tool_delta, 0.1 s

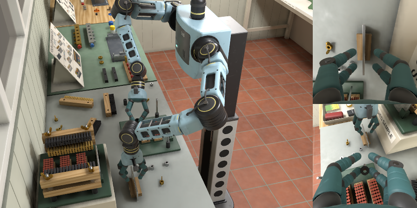R -93 916 1141, -2 71 -71, -100 0 3, 13, tips 19 -15 131, 19 15 131, -19 15 131, -19 -15 131. L -104 1028 931, 0 100 0, -97 0 -24, 35, tips 19 26 131, 19 -25 131, -19 -25 131, -19 25 131. Base. Camera 1115, -1 59 81, 100 1 0

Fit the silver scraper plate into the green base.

R500500500500500500499t500500500i500500500m500492497r500509497 L500500500t500500500i500500501m500500500r500500501
